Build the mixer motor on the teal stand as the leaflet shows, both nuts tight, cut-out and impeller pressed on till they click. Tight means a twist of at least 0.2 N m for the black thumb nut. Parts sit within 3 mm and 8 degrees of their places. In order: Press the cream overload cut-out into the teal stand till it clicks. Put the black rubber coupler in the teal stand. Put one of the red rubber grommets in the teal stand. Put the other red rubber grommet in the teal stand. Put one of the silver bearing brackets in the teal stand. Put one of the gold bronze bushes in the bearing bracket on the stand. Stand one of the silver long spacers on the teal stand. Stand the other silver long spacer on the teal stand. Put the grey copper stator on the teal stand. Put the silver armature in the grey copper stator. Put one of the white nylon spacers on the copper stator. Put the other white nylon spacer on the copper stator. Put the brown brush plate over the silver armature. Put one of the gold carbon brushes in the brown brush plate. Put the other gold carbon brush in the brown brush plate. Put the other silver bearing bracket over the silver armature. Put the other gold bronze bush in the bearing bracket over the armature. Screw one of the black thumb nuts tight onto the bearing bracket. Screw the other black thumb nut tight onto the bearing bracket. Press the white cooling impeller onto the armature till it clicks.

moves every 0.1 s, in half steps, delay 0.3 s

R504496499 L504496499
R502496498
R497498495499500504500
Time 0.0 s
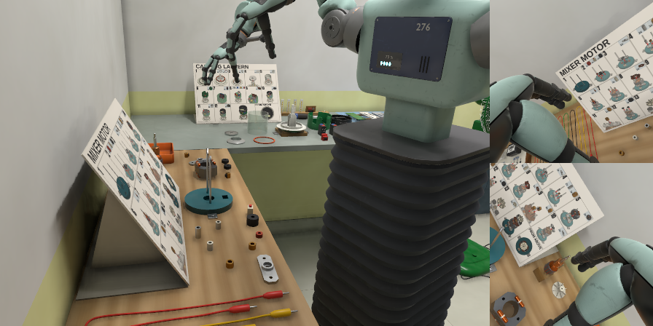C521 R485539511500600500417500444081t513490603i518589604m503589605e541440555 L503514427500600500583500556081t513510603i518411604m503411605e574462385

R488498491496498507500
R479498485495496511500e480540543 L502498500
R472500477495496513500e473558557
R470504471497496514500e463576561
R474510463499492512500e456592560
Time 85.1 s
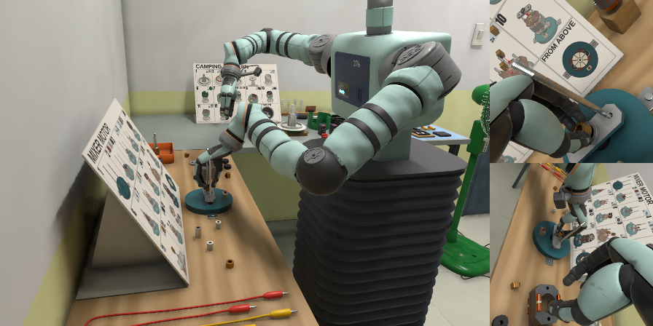C521 R489566520500600500473500404012t513522605i513556606m506537562e522514609 L479599461500600496598501522009t512471605i520450606m505450605e538563402

L502502498
hold
L502500498
hold
hold
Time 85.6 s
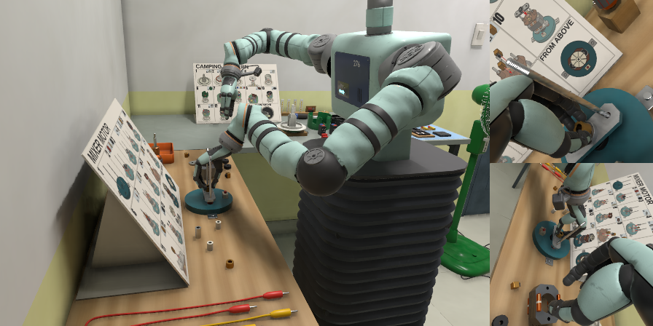C521 R489566520500600500473500404012t513522605i513556606m506537562e522514609 L479600461500600496598501522009t513471604i521450605m505449605e538563402

hold
L503498497
L505498497
hold
L503500497
hold
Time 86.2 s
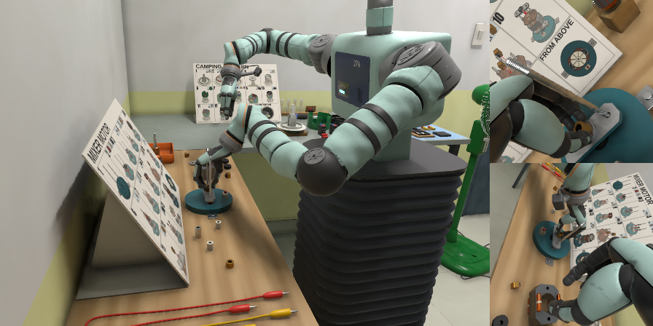C521 R489567520500600500473500404012t513522605i513556606m506537562e522514609 L479600461500600496598501522009t513471604i521450605m505450605e538563402

L502498500
L500498502
L500500500
hold
hold
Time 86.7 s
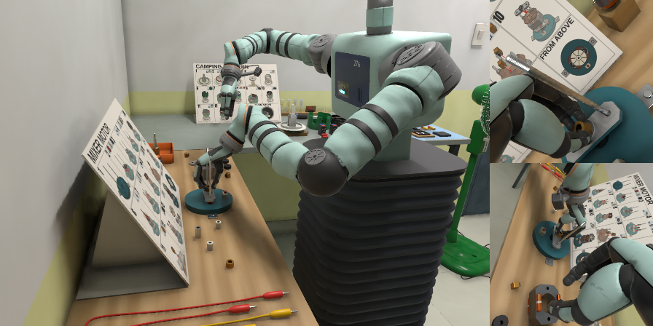C521 R489566520500600500473500404012t513522605i513556606m506537562e522514609 L480600461500600496598501522009t513471604i521450605m505450605e539563402

hold
L502498498
L503498497
hold
hold
L502500498
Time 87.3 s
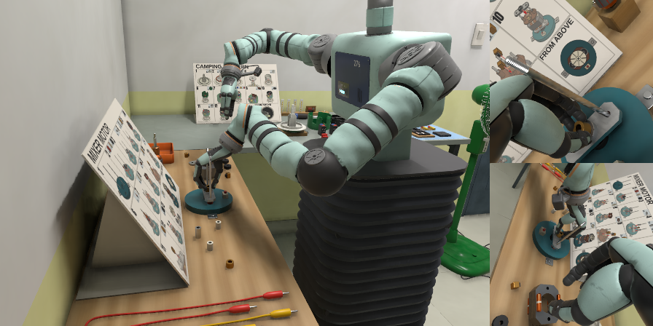C521 R489566520500600500473500404012t513522605i513556606m506537562e522514609 L479600461500600496598501522009t513471604i521450605m505450605e538563402

hold
L500500500
hold
hold
hold
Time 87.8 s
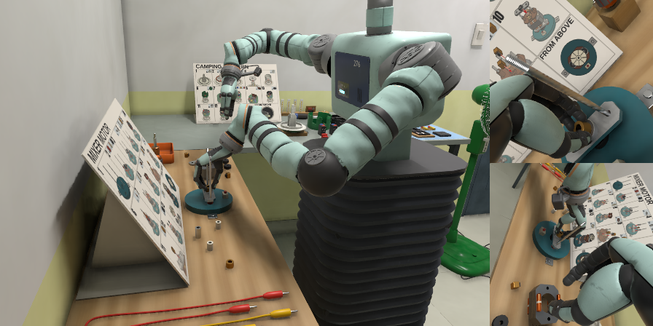C521 R489566520500600500473500404012t513522605i513556606m506537562e522514609 L479600461500600496598501522009t513471604i521450605m505450605e539564402

L502498500
L502494500
L500492500
L500492498
L502494498
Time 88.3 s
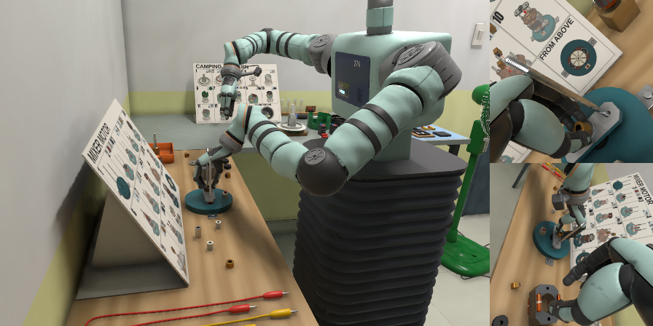C521 R489566520500600500473500404012t513522605i513556606m506537562e522514609 L479600461500600496598501522009t513471604i521450605m505450605e538563402

hold
hold
L502496500498500498500
L502498500495500495500
hold
L504500501
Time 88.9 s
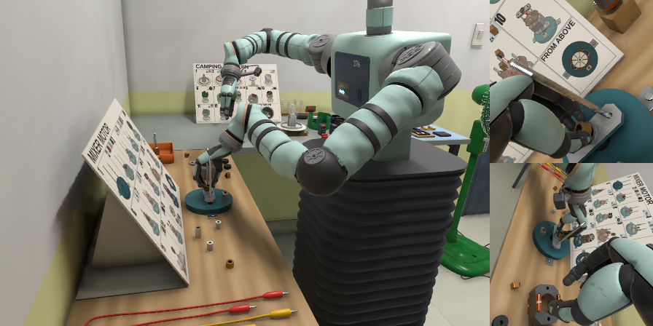C521 R489566520500600500473500404012t513522605i513556606m506537562e522514609 L479599461500600496598501522009t513471604i521450605m505450605e538563402

L502502498
L502502498
hold
L502500498
hold
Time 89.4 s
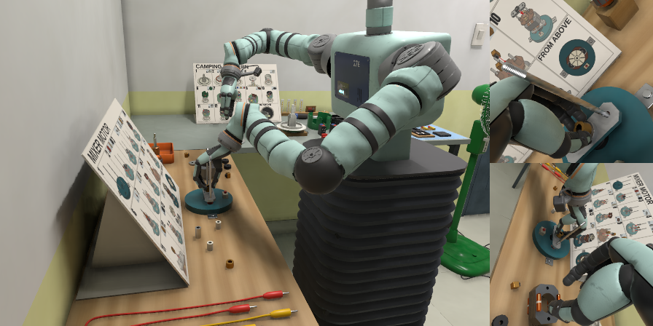C521 R489566520500600500473500404012t513522605i513556606m506537562e522514609 L479600461502600494598499522009t513471604i521450605m505450605e538563403

hold
hold
L503498497
L505498497
L505498497
hold
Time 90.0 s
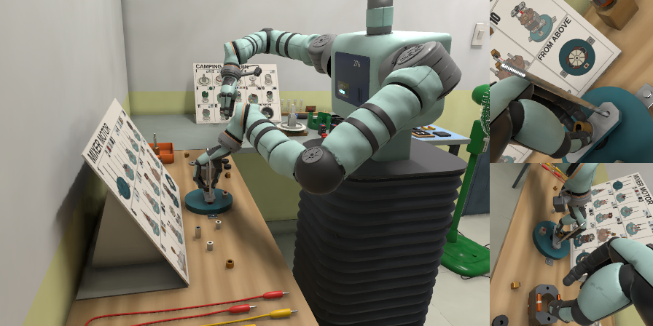C521 R489566520500600500473500404012t513522605i513556606m506537562e522514609 L479600461502600494598499522009t513471604i521450605m505450605e538563403

L502500498
hold
L502496502
L500496502
hold
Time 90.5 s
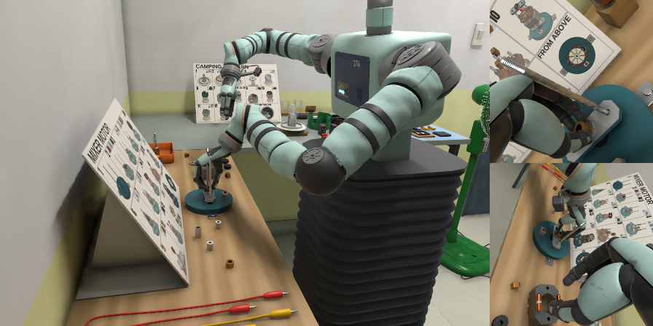C521 R489566520500600500473500404012t513522605i513556606m506537562e522514609 L479600461502600494598499522009t513471604i521450605m505450605e538563403

L502498498
hold
hold
hold
Lt500496499i499502500m500502500
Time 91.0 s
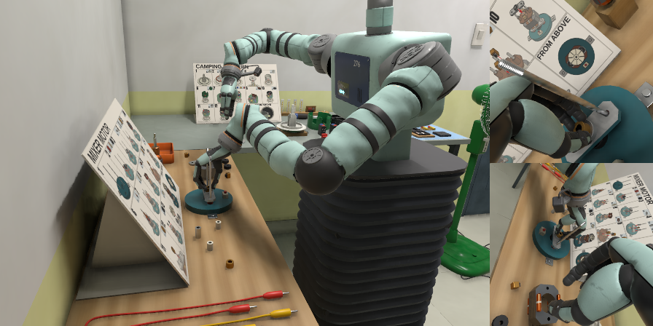C521 R489566520500600500473500404012t513522605i513556606m506537562e522514609 L479600461502600494598499522009t513471604i521450605m505450605e538563403

Lt500499500i500500501m500501500
Lt500501500i500499500m500499500
Lt500502500i500499499m500498499
Lt500502499i500498499m500497499
Lt500503500i500497500m500497500
